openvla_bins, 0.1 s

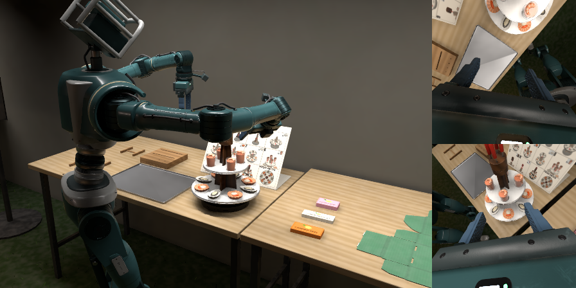R 131 -31 1442, -33 39 86, 90 -13 41, 75. L -128 -145 1663, 0 95 32, -19 32 -93, 88. Base. Camera 1543, 0 -95 -32

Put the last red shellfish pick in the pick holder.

128 128 128 128 128 128 174 127 128 128 128 128 128 203 128 128 128
